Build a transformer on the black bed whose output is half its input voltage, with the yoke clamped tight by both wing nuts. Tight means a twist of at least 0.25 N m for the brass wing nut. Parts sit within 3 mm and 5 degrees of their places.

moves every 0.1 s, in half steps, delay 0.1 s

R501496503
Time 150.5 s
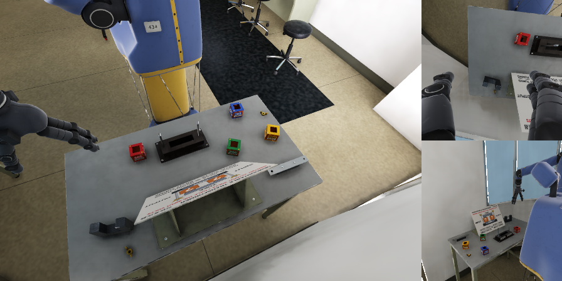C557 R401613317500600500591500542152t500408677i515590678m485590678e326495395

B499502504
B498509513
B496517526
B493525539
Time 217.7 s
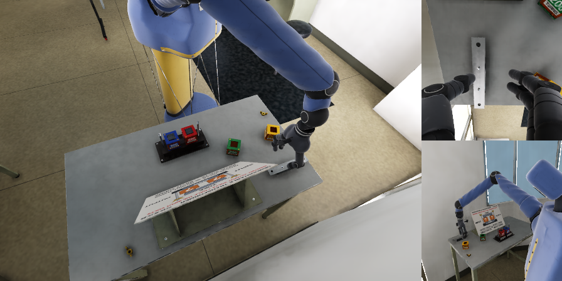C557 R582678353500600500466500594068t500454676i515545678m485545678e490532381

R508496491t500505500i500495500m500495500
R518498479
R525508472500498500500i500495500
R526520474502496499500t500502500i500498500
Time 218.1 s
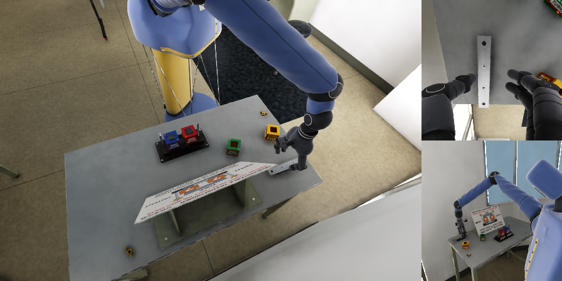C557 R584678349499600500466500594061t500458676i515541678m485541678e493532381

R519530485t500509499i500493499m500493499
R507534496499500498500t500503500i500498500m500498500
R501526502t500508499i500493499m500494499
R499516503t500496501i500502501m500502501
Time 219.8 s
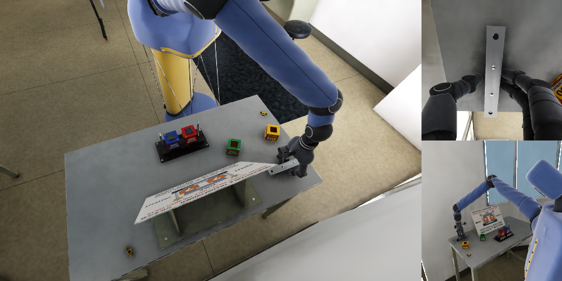C557 R588687346500600500465500594037t500470677i515529678m485529678e499539380

Rt500505500i500495500m500495500
Rt500505500i500495500m500499500
Rt500505500i500499500
Rt500502500
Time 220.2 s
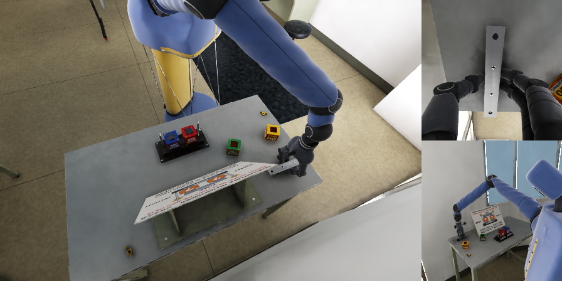C557 R588687346500600501465500594028t500476677i515525679m485526679e499539380

Rt500511496i500490497m500489497
Rt500521491i500480493m500480493
Rt500530485i500473489m500473489
Rm500474490
Ri500474490m500474490
hold
hold
R501494502
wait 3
R500478504
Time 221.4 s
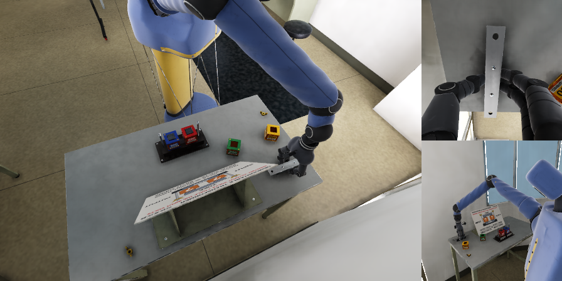C557 R588687346500600501465499594023t500478676i515524678m485524678e499539380

R498460505
R498430505
R497400506
R496380505e478456514
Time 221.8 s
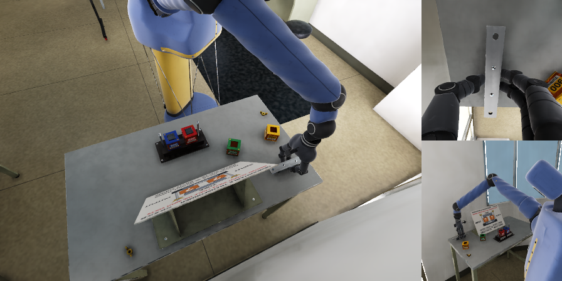C557 R588681346500600500465500594023t500478676i515524678m485524678e497535381

R489380504e466474501
R467400507e451478495
R442426515
R418454521501498502500
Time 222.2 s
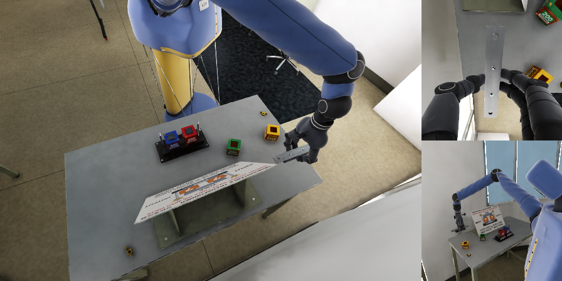C557 R584658347501600500465500594023t500478676i515524678m485524678e486526383

R402472525
R396480527
R397480528
R399478529e407492497
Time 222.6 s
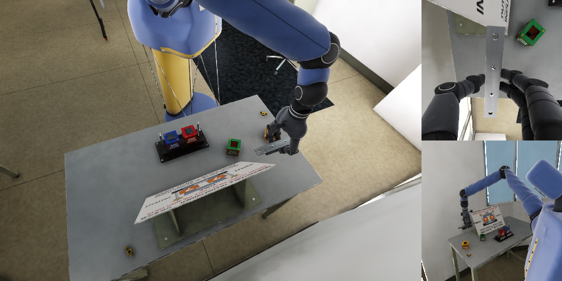C557 R561652352501600500464500593023t500478676i515524678m485524678e460520381

R401478528e409496501
R400480526e404504501
R395484525501498502500e397514501
R396482527e398518502
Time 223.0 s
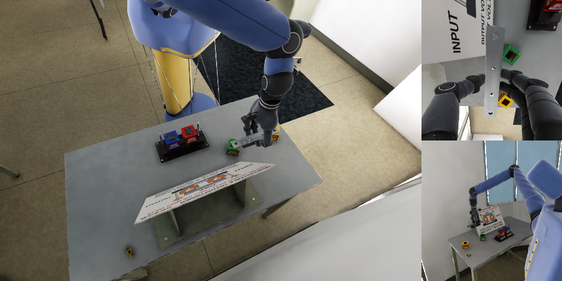C557 R542649357501600500464500593023t500478676i515524678m485524678e442520382

R400478531e400520506
R408478531e406522509
R416480527e414526510
R420482522e419528511
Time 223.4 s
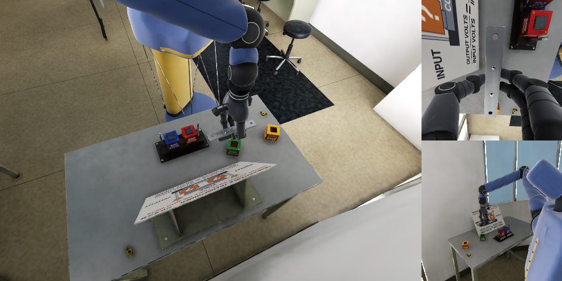C557 R519646364501600500463500593023t500478676i515524678m485524678e413526384

R424482520e427526513
R429484521e437506522
R431484520499498503500e448472538
R428482520e456442557
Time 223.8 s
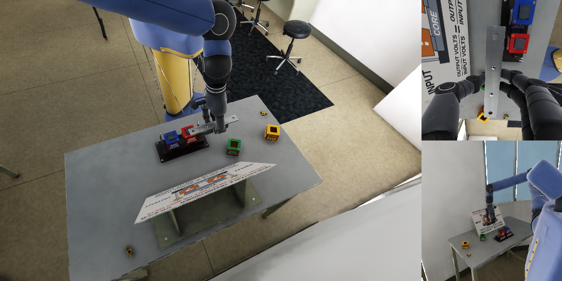C557 R504645367501600500463500593023t500478676i515524678m485524678e400529387

R422480521e460424571
R417480519e462418579
R410482519e451440576
R411494518e435488555
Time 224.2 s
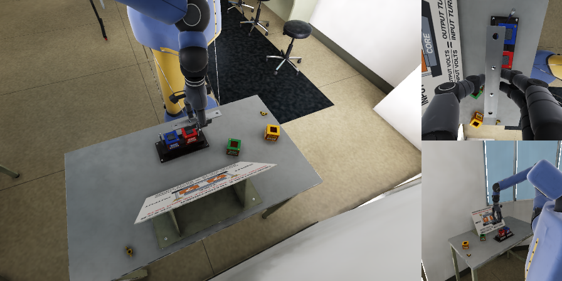C557 R488643371500600500462500592023t500478676i515524678m485524678e391514403

R429518517e441526522
R455538509e467534498
R480548505e492530482
R495542503e505526476
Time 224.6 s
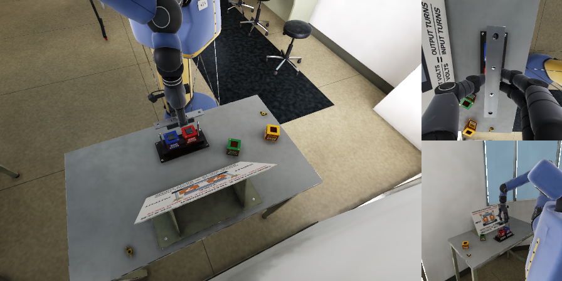C557 R472647374501600500462500592023t500478676i515524678m485524678e379516410

R500526504e505518481
R500510504e503512489
R499498503e500506496
R499492503e499504498
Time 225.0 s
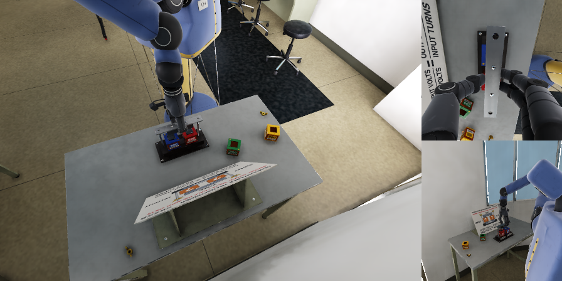C557 R472656374500600500462500592023t500478676i515524678m485524678e379520406

Re502502499
hold
hold
hold
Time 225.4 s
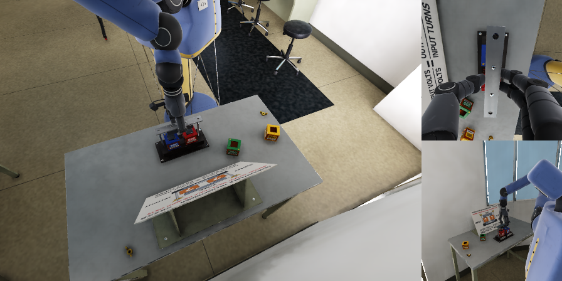C557 R472656374500600500462500592023t500478676i515524678m485524678e380520406

hold
hold
R500492504
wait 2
R499492503
R498494501503500501500
R497494499505498502500
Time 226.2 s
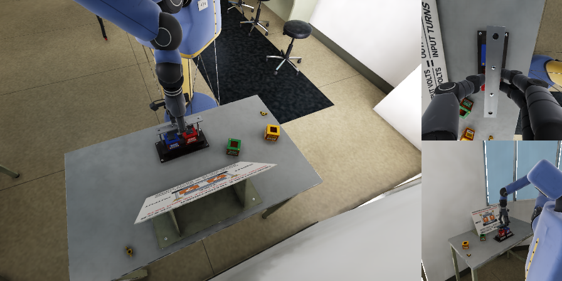C557 R472656374500600500462500592023t500478676i515524678m485524678e379520406

R497498499
R498502501
R499502503
R500502504
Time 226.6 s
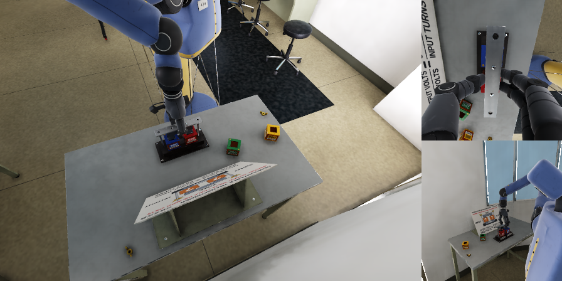C557 R471658374499600503461497592023t500478676i515524678m485524678e380521405

R500504504
R499504503
R499504503
R499502503
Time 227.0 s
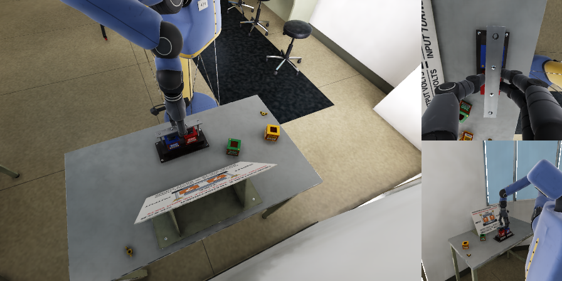C557 R471660374499600503461497592023t500478676i515524678m485524678e380522404

R499502503
R499502503
R499502503
R499502503
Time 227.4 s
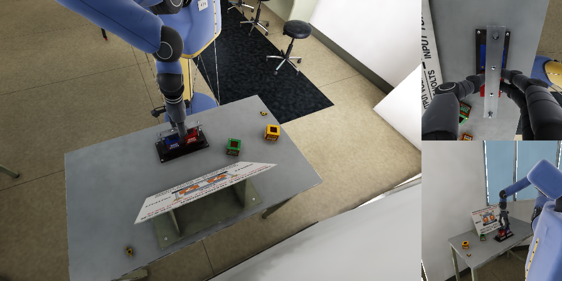C557 R471663374499600503461497592023t500478676i515524678m485524678e381524402

R499502503
R499504503
R499510503
R499492503
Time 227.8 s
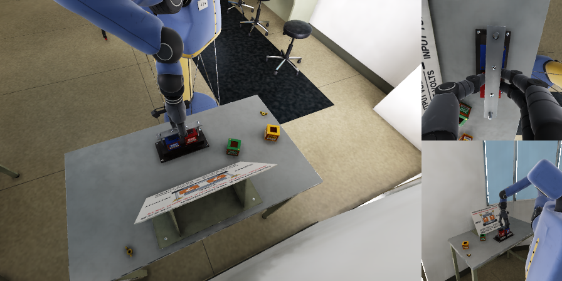C557 R471663374499600502461498592023t500478676i515524678m485524678e381524402

hold
hold
hold
hold
hold
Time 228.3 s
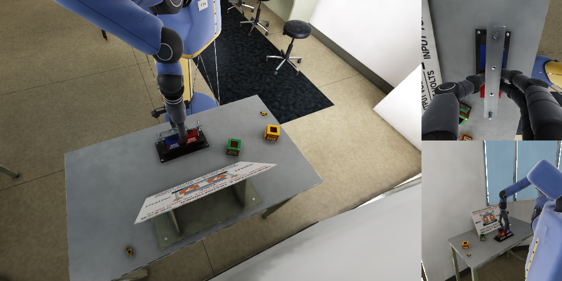C557 R471663374499600503461497592023t500478676i515524678m485524678e381524402

R499498503t500523490i500479492m500479492
Rt500509497i500492498m500492498
R499496503t500499500i500501500m500501500
R499496503t500498500i500502500m500502500
Rt500497500i500503500m500503500
Rt500497500i500504500m500504500
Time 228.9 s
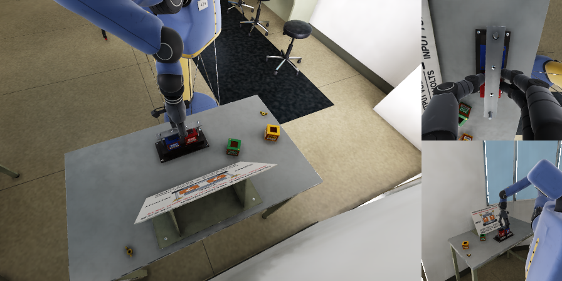C557 R471663374499600503461497592028t500475676i515526678m485526678e381524402

Rt500490500i500508500m500508500
Ri500506500m500506500
hold
hold
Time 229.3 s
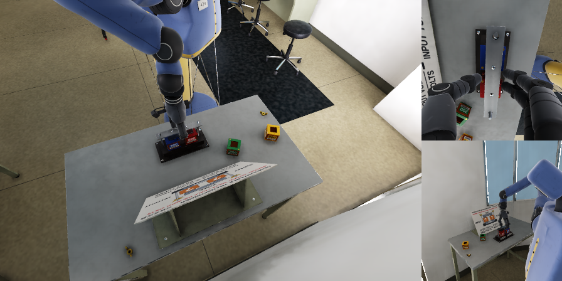C557 R471663374499600503461497592045t500466676i515533678m485533678e381524402

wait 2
R499494503
R499480503
R502460503
R516442512500498500500
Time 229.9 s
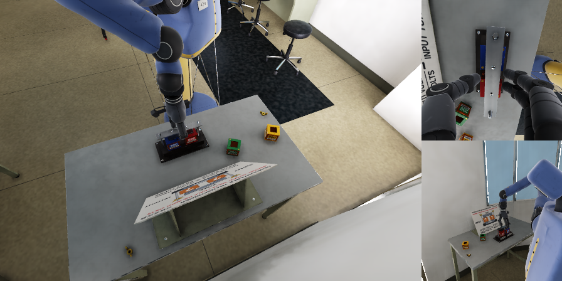C557 R471662374499600502461497592046t500465676i515533678m485533678e381523403

R535436522500494500500
R558454534500484500500
R576482545502474499500
R578504545502466499500e560510455
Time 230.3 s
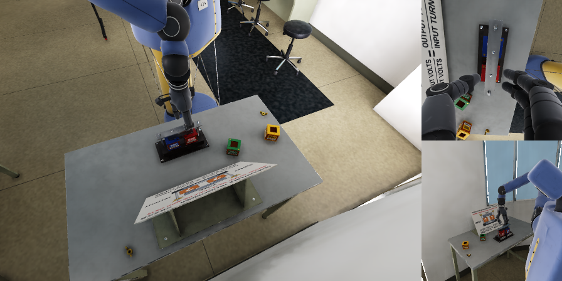C557 R481650379499600502453498588046t500465676i515533678m485533678e387519401

R577514544502464499500e563512453
R572516542501466497500e555532451
R566516541501468497500e553530456
R563516538499470498500
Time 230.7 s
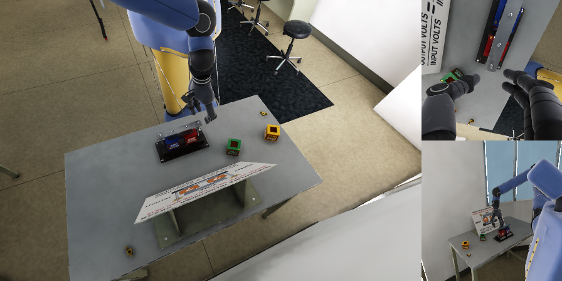C557 R496653387498600502434497575046t500465676i515533678m485533678e398521393

R562518536499470498500
R564518535501468497500
R566518536501466497500
R570516539501466497500
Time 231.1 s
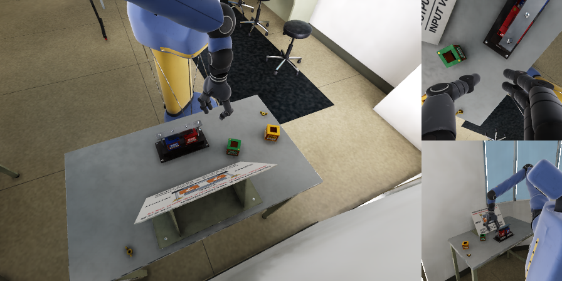C557 R510657394498600502418497558046t500465676i515533678m485533678e415519387

R572516542501464497500
R573516544500464496500
R576518545500464496500
R576518542501462497500
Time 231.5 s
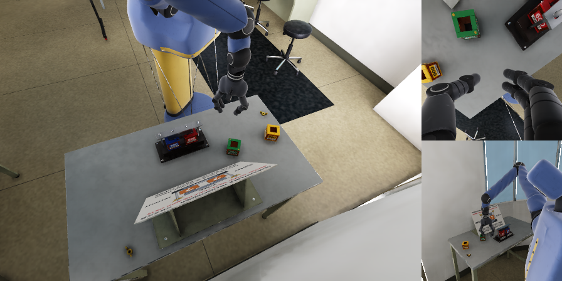C557 R528662404498600501405498530046t500465676i515533678m485533678e444513386

R575520540501462497500e589510491
R575520540500464496500e583516492
R576520542500464496500e582524491
R579518543501462497500e574552477
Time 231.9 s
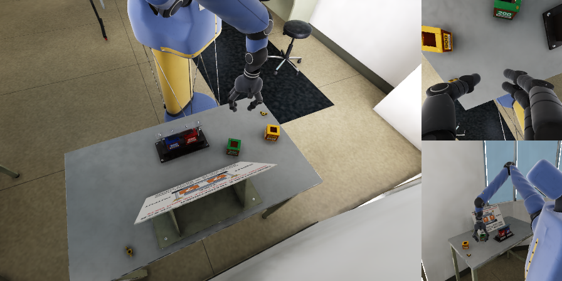C557 R543667411498600500400498506046t500465676i515533678m485533678e461514385

R579522543501464497500e572562473
R577526544501468497500e586540493
R573528544498476497500e590520509
R562532541498486497500e576530505
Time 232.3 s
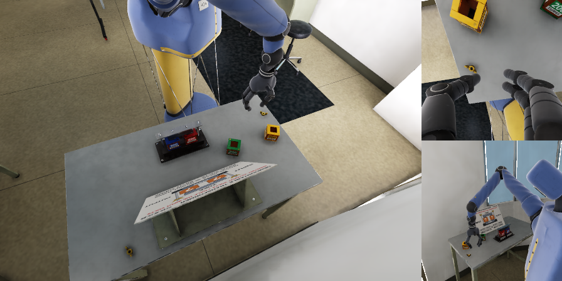C557 R560672420499600500402499479046t500465676i515533678m485533678e481522383

R536530528501494497500e542546488
R512524509e511546478
R498512501e494532481
hold
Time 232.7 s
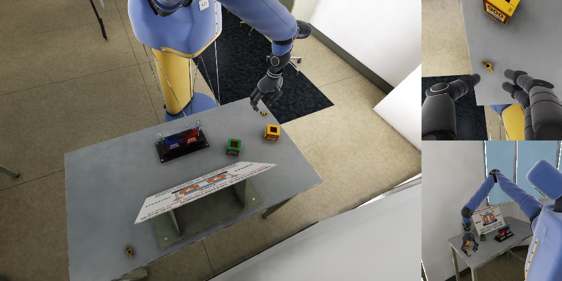C557 R569680425499600500404500473046t500465676i515533678m485533678e492530382

hold
hold
R499498503
hold
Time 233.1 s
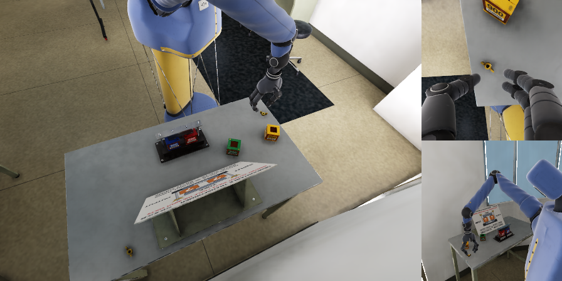C557 R569680426500600500404500473046t500465676i515533678m485533678e492530382

hold
hold
R499504503500488500500t500501501i500497500m500498500
R500512500498478501500t500504501i500494500m500494500
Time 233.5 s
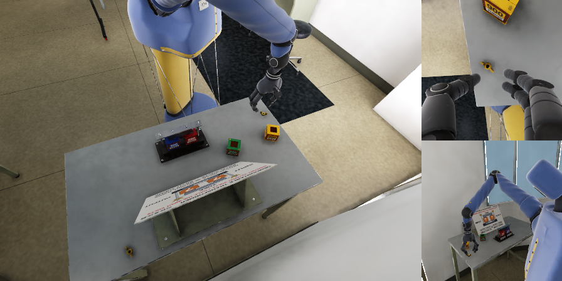C557 R569680426500600500404500473046t500465676i515533678m485533678e492530382

R500516500498472501500
R499514503500472500500t500505500i500495500m500494500
R497518502500482500500t500502499i500498499m500499499
R496524500t500507498i500495498m500495498
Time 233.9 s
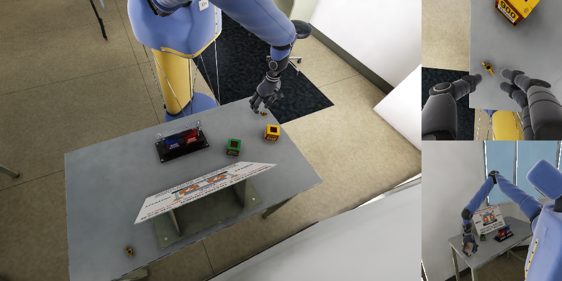C557 R569684425500600500411500454035t500469677i515527678m485527678e495531382

R497520502500498500500t500503500i500499500m500499500
R499512503t500504499i500497499m500496499
R499504503t500508498i500493499m500493499
Rt500499501i500501501m500501501
